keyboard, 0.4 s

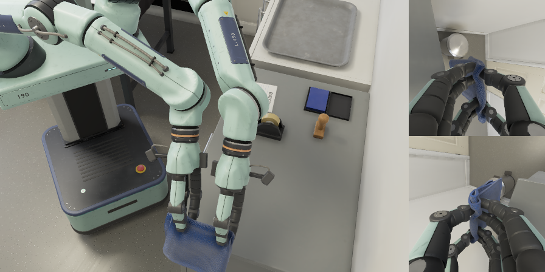R -44 787 401, -3 74 -67, 25 65 72, 1, tips 0 -12 177, 15 11 177, -15 11 178. L 44 789 371, -13 76 -63, -25 -64 -72, 1, tips 0 14 177, 15 -10 177, -15 -10 176. Camera 1094, 0 78 63, 100 0 0

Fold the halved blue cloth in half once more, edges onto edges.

R> a7 f24 s20 k1 x1 L> a7 f23 s21 k1 j1 x1
